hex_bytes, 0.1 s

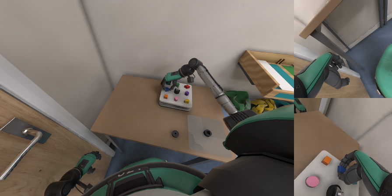R 149 475 465, -2 100 0, -97 -2 24, 19, tips 15 30 124, 23 65 125, 5 64 125, -10 43 56, -22 41 51. L -289 707 61, -1 100 -1, -21 -1 -98, 40, tips 15 -19 125, 21 -74 125, 4 -74 125, -12 -75 122, -27 -77 109. Base. Camera 1352, 1 78 63, 100 -2 0

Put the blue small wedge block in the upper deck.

8137ED7308008007E3AAD7FF7BC8008018418008008418007FD7F981D7FB7F382080080080080080080094C800800800800800800800800800800800800800800800800800800
